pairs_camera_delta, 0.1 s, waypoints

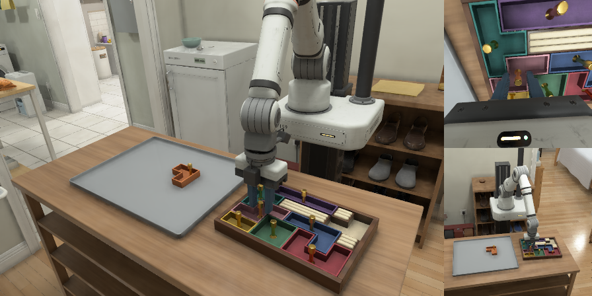R 92 133 766, 6 89 44, 77 24 -59, 32. Base. Camera 1378, -6 -89 -45

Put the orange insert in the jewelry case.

position x=-1 y=-13 z=-7 rotation rx=+0.1 ry=+0.2 rz=-0.3
